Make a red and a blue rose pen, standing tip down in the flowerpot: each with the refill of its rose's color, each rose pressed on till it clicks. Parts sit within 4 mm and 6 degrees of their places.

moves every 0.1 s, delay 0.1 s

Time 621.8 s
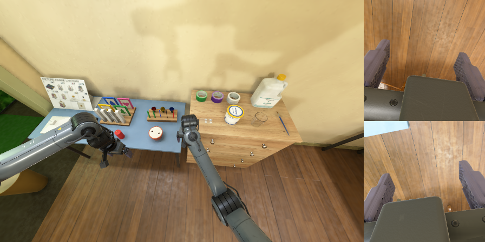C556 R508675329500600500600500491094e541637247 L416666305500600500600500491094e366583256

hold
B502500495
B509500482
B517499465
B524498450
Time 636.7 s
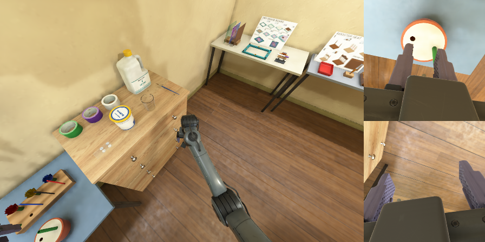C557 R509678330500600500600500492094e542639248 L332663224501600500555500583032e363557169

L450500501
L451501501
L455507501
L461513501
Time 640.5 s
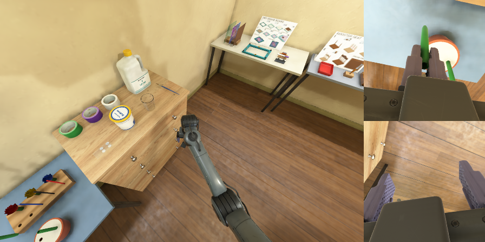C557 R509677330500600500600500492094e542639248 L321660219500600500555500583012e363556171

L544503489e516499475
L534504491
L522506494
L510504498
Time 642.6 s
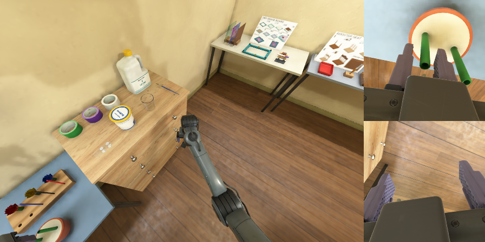C557 R509678330500600500600500492094e542639248 L340680214500600500555500583032e366563163

hold
hold
L500490500
L500478500
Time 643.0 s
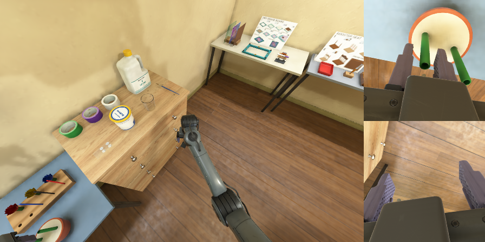C557 R509678330500600500600500492094e542639248 L340680214500600500555500583032e366563163

L500465500
L499458505500500500492
L496467522
L493482541
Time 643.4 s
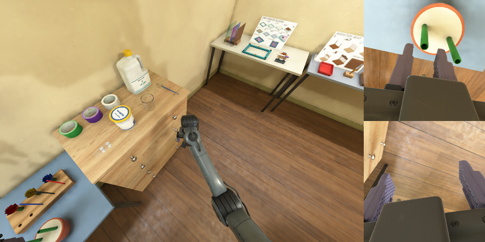C557 R509678330500600500600500492094e542639248 L340666214500600500555500583032e369556160

L492493551e477510535
L491498553e477514538
L491500553
L490500553
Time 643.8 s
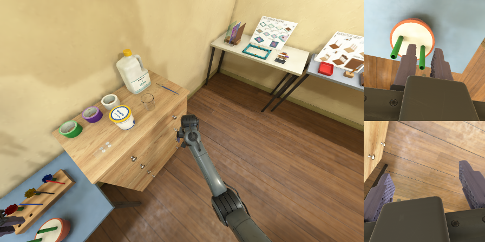C557 R509677330500600500600500492094e542639248 L337660234501600500555500583024e361558174

L490500552
L491501552
L492505550
L492509546
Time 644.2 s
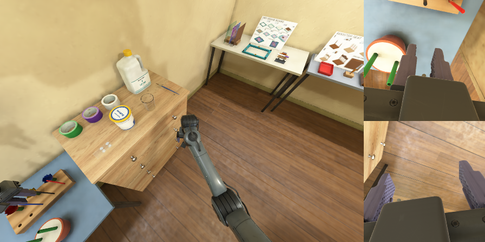C557 R509677330500600500600500492094e542639248 L332661258501600500555500583024e354563194

L494515530
L497518513
L499512503
hold
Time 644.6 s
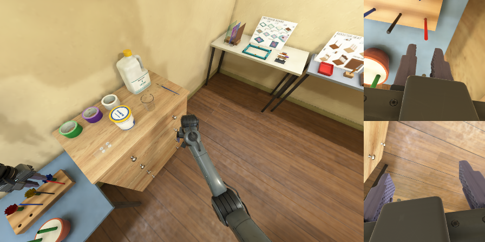C557 R509677330500600500600500492094e542639248 L330667271501600500555500583024e352568208

hold
L500500500
L500502500
L498508501499500499500
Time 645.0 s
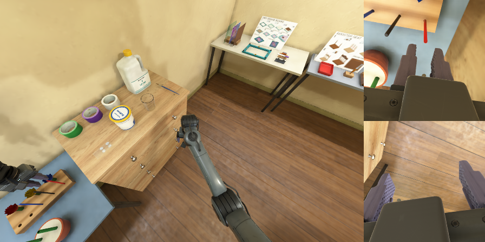C557 R509677330500600500600500492094e542639248 L330668272501600500555500583024e352568209

L497515502498500499500
L498519502499500499500
L500519501
L500511500
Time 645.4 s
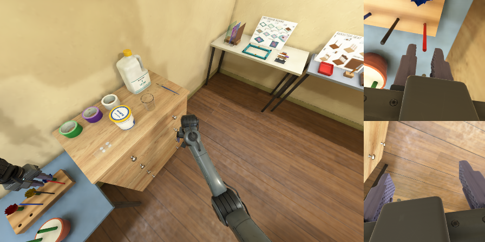C557 R509677330500600500600500492094e542639248 L329673272502600498555500583024e352570213

hold
hold
L500500500500500500476
L500500500
hold
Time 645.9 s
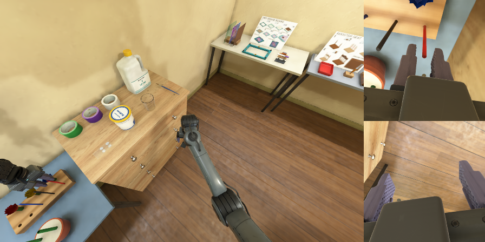C557 R509677330500600500600500492094e542639248 L329676272502600498555500583024e352571214

hold
hold
hold
hold
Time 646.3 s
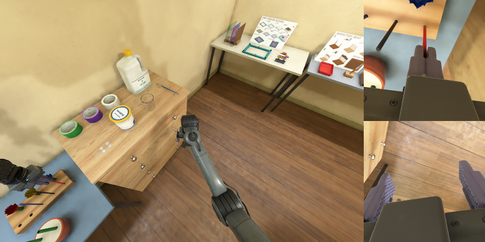C557 R509677330500600500600500492094e542639248 L329676272502600498555500583005e352571214

hold
L500491500
L500480500
L500468500
L500459498
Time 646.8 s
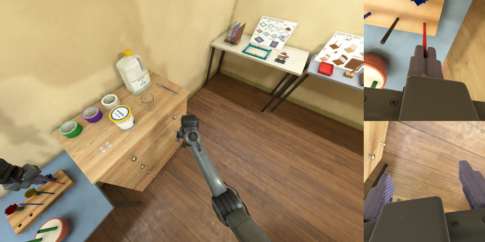C557 R509677330500600500600500492094e542639248 L329670272502600498555500583005e352570212

L502453495500500500500
L504452491e502483483
L507454485500500500500e503477479
L510458478e506470474
